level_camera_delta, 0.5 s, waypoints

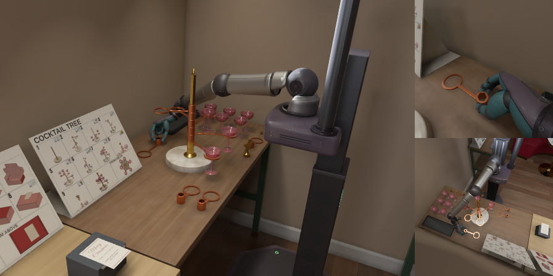R -199 747 1635, -7 82 -57, -99 0 12, 24, tips 15 27 124, 24 65 126, 5 68 124, -10 40 61, -21 39 55. Base. Camera 775, 2 41 91, 100 -6 0

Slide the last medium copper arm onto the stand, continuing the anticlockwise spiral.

R500492500500500500485t503521493i498487496m500491497r500501496l500501497 B500500500
